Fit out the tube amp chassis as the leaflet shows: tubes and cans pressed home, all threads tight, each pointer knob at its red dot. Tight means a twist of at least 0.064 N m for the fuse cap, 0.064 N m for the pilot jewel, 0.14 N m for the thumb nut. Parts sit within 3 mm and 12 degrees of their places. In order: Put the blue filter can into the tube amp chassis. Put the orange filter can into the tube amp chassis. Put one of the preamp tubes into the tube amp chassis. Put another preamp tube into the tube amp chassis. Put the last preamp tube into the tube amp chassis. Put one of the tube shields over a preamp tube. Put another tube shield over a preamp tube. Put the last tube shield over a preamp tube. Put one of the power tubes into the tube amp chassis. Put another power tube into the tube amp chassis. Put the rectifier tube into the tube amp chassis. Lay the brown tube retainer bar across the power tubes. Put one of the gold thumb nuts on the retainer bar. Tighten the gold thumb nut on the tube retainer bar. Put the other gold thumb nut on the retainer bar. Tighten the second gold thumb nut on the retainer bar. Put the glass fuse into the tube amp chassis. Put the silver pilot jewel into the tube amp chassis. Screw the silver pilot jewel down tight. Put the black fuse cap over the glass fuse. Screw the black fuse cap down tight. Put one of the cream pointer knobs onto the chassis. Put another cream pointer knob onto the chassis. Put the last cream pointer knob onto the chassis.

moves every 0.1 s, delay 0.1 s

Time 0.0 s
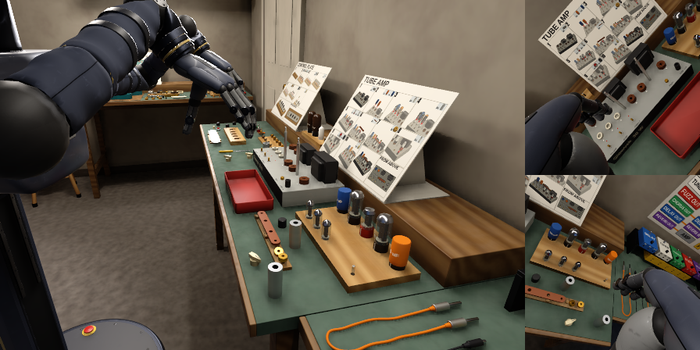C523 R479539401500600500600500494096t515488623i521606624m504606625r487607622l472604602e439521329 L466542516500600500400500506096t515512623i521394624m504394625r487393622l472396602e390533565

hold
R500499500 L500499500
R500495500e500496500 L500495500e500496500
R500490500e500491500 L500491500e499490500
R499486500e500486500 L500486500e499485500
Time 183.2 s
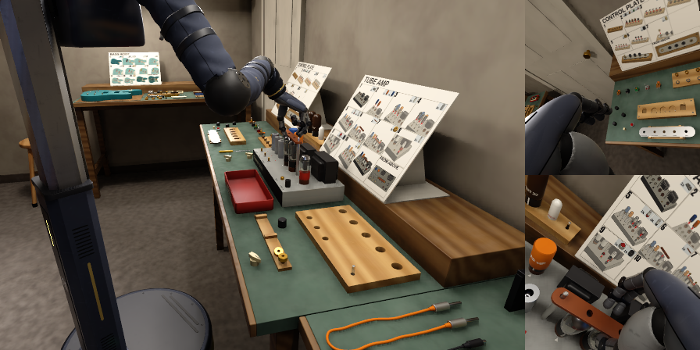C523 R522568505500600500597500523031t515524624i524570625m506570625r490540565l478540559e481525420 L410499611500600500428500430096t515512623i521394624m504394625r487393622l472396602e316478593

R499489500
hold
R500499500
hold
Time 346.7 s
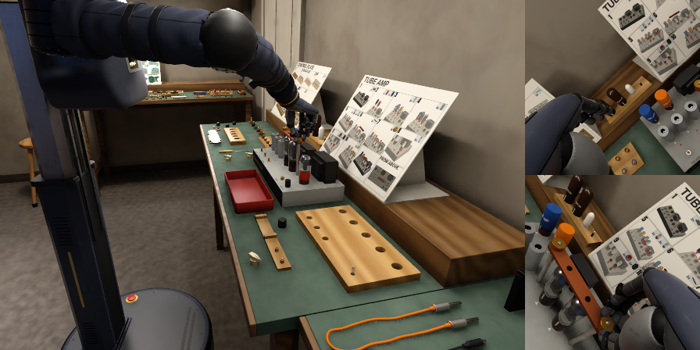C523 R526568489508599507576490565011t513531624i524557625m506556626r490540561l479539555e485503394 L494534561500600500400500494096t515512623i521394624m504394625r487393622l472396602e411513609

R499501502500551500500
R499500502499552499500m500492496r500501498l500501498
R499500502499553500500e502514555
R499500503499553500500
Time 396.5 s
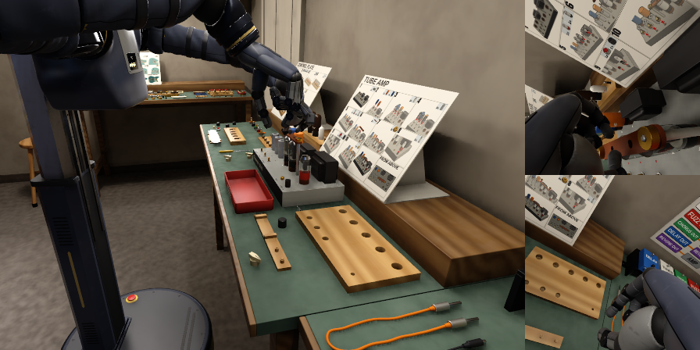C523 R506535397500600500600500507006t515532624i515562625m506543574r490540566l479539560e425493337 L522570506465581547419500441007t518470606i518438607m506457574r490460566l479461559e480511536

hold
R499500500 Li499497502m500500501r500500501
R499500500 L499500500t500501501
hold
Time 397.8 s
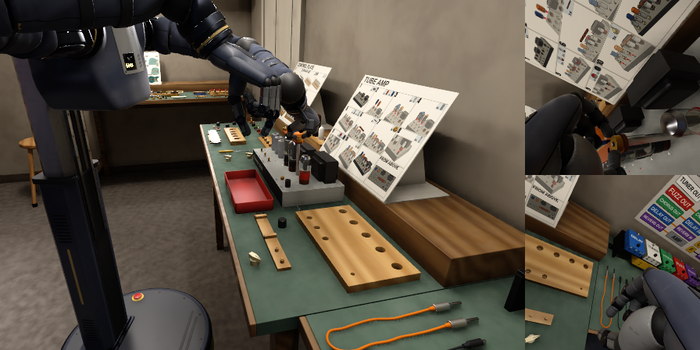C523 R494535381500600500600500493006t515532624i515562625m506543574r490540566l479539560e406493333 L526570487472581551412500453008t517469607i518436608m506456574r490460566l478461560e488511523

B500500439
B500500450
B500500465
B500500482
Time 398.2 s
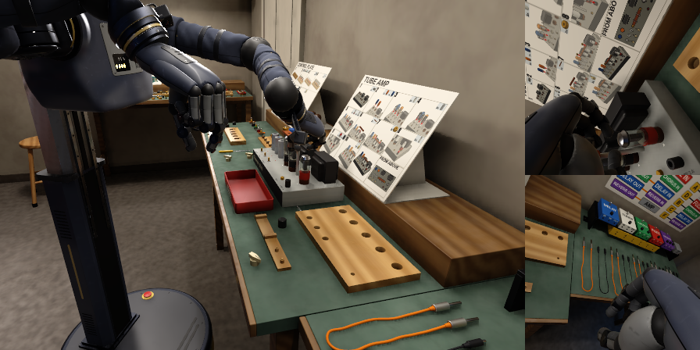C523 R475535363500600500597500475006t515532624i515562625m506543574r490540566l479539560e380493331 L525570460482581556405500470007t517469607i518437608m506457574r490460566l478461560e495511503

R501500502 L501500502
R502500502 L501500503
R502500502
hold
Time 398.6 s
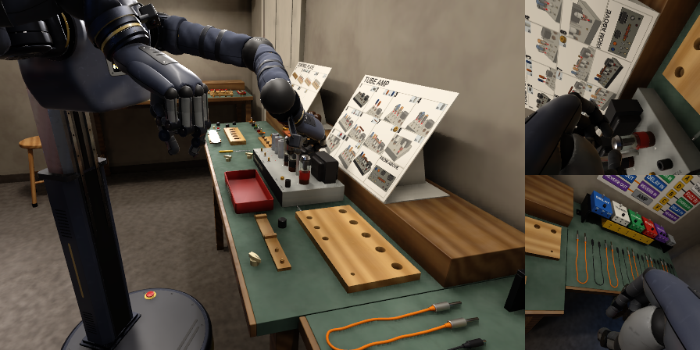C523 R472535360500600500596500472006t515532624i515562625m506543574r490540566l479539560e376493331 L525570456484581556404500473007t517469607i518437608m506457574r490460566l478461560e496511500

hold
L500510498501500500500e498501495
L500522498502501500500e496503490
L500531500e495510491
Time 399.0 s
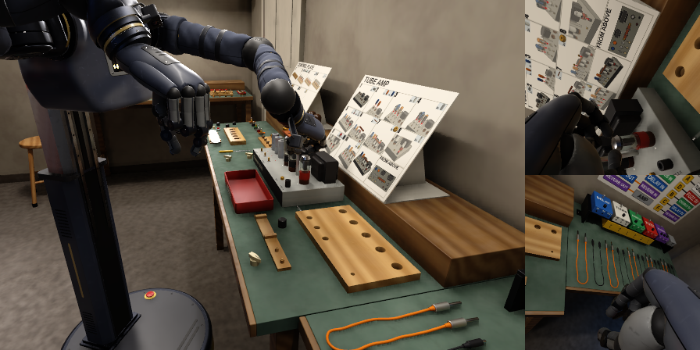C523 R472535360500600500596500472006t515532624i515562625m506543574r490540566l479539560e376493331 L525571456484581557404500473007t517469607i518437608m506457574r490460566l478461560e496511499

L500536501e494516493
L500539501e493519493
L500539500
L499538500
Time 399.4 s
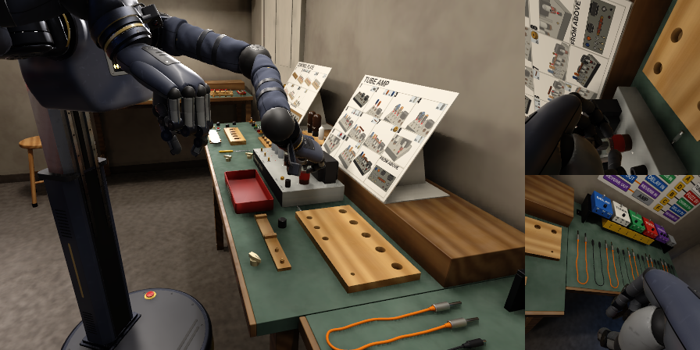C523 R473535360500600500596500472006t515532624i515562625m506543574r490540566l479539560e376493331 L525586457484580558404500473007t517469607i518437608m506457574r490460566l478461560e493517495

L499537499e486529494
L499533500e485530495
L499528501e486524496
L500516501e492513498
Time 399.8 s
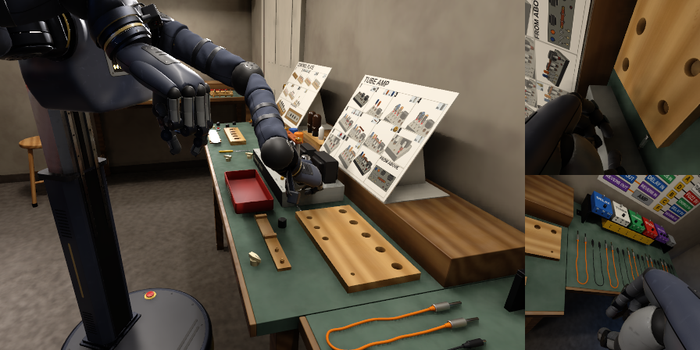C523 R473535360500600500596500472006t515532624i515562625m506543574r490540566l479539560e376493331 L525602456484580558404500473007t517469607i518437608m506457574r490460566l478461560e488529492

hold
L500500500
hold
L500501500
L500506499
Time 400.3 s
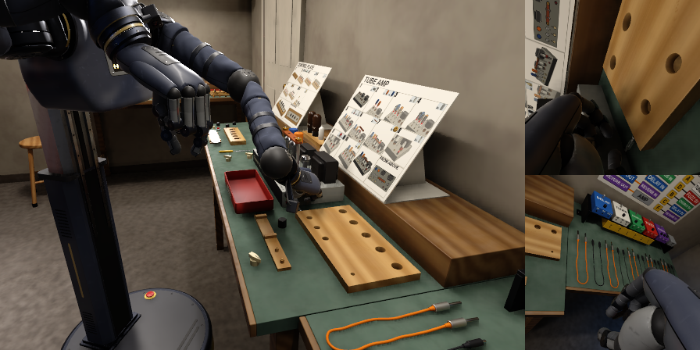C523 R472535360500600500596500472006t515532624i515562625m506543574r490540566l479539560e376493331 L525606457484580558404500473007t517469607i518437608m506457574r490460566l478461560e486532492

L499511498499500500500e492512497
L499513498e491514498
L500512500e492511497
L500509500e494508497
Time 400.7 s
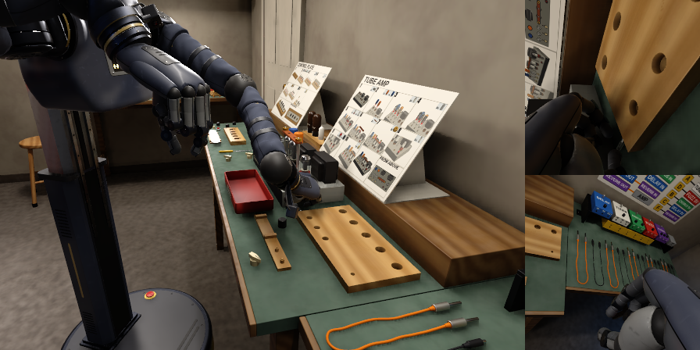C523 R472535360500600500596500472006t515532624i515562625m506543574r490540566l479539560e376493331 L525610456484580557404500473007t517469607i518437608m506457574r490460566l478461560e483536490

L500507500e495506498
Le497504499
hold
hold
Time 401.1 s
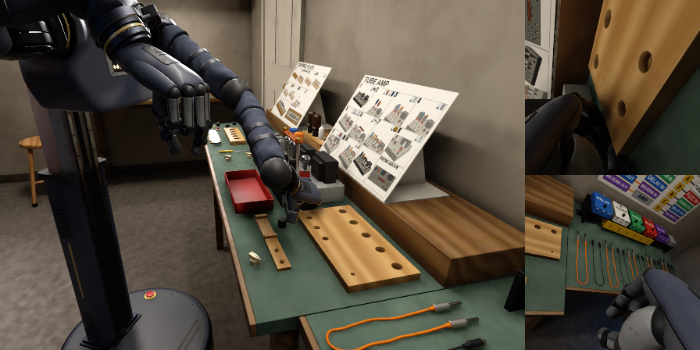C523 R472535360500600500596500472006t515532624i515562625m506543574r490540566l479539560e376493331 L525613456484580557404500473007t517469606i518437608m506457574r490460566l478461560e481538489

Lt500496500i500504500
Lt500495500i500505500
hold
Li500505500
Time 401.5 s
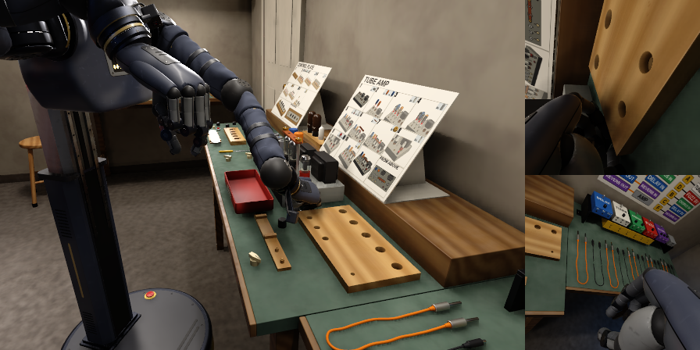C523 R472535360500600500596500472006t515532624i515562625m506543574r490540566l479539560e376493331 L525613456484580557404500473002t517465606i518440608m506457574r490460566l478461560e481538489

L499501500i500505500
Lt500499500
Lt500498500i500505500
L499500500t500497500i500505500
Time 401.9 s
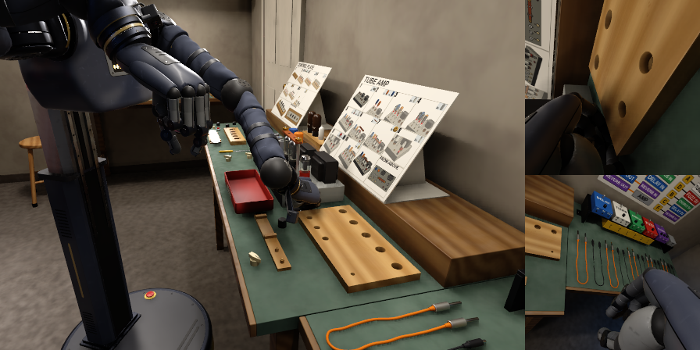C523 R472535360500600500596500472006t515532624i515562625m506543574r490540566l479539560e376493331 L525613456484581557404500473000t517464606i519444608m506457574r490460566l478461560e481538490

Lt500497500
Lt500501500i500501500
Lt501498498i501502498r500500499l501500499
Lt501496497i501504497m500500497r500500497l501500497
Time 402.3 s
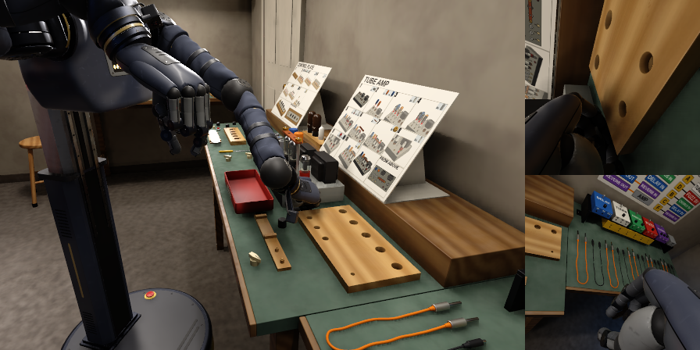C523 R472535360500600500596500472006t515532624i515562625m506543574r490540566l479539560e376493331 L525612456484580557404500473000t517463607i519447608m506457574r490460566l478461560e481538490

Lt501496498i501503498
Lt500495498i500504498m500500497r500500497
L500498501i501505498m500500497r500500497l500500498
L500496501i501504498m500500497l500500498
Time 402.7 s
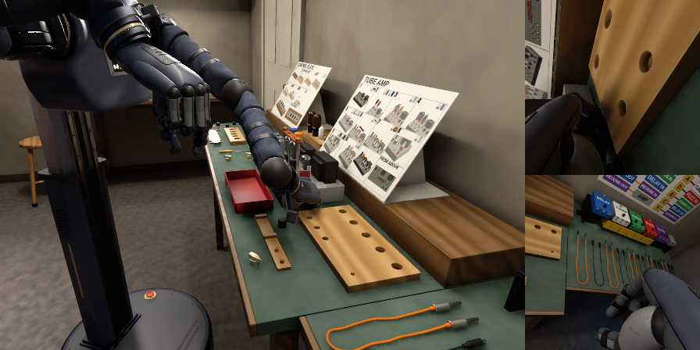C523 R472535360500600500596500472006t515532624i515562625m506543574r490540566l479539560e376493331 L525612456484580557404500473000t517463606i519447608m507457571r490460563l479461557e481538490

L501494500t501497499i501503499m500500497r500500497l500500498
L500494500t501498499m500500497r500499498l500499498
L500493501
L500493501i500502498m500499500r500498499
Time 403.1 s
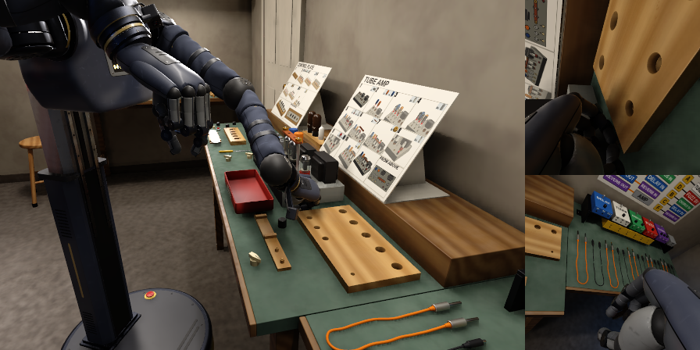C523 R472535360500600500596500472006t515532624i515562625m506543574r490540566l479539560e376493331 L525610456484581557404500473000t518463607i520447608m507456567r490460560l479460554e482538491

L500492500m500500501r500499500
L500492500
L500492500
L500492500
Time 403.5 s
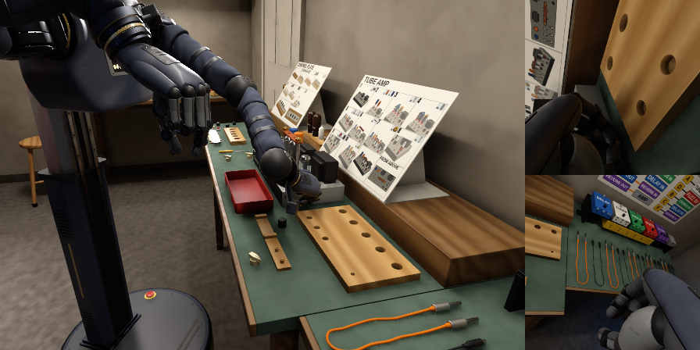C523 R473535360500600500596500472006t515532624i515562625m506543574r490540566l479539560e376493331 L525607456484581557404500473000t518463607i519447608m507456567r490459560l478459554e484536492

hold
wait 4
L500500500
hold
hold
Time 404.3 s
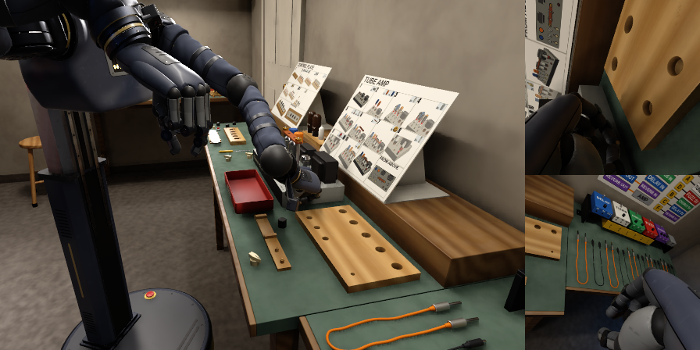C523 R472535360500600500596500472006t515532624i515562625m506543574r490540566l479539560e376493331 L525605456484580557404500473000t518463607i519447608m507456567r490459560l478459554e484536493

hold
L500500500e494511502
Le489518503
Lt500497498l500500501e487520502
L500500500500500500500i500502499e486518501
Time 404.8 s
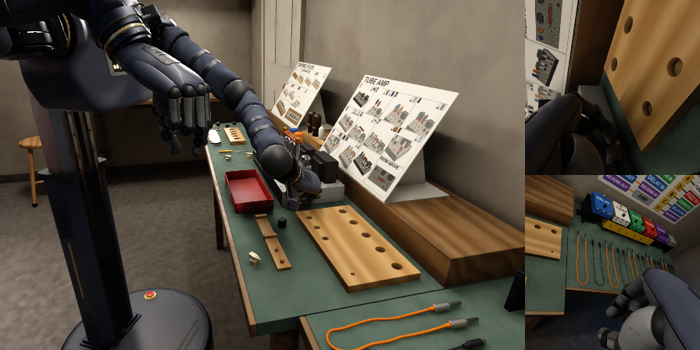C523 R473535360500600500596500472006t515532624i515562625m506543574r490540566l479539560e376493331 L525605456484581557404500473000t518463607i519447608m507456567r490459560l478459554e482539494

Li500503499e486517500
Li500502499l501500500e486516498
Le484516497
Le484515496
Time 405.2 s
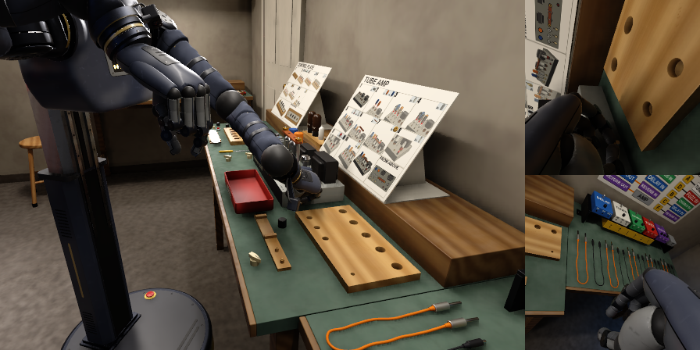C523 R473535360500600500596500472006t515532624i515562625m506543574r490540566l479539560e376493331 L525605456483581557404499473000t518462606i519447608m507456567r490459560l479459555e476547493

L500497501e487511497
L499486501e499502503
L499475501e511493510
L500474502499499499500e515490511
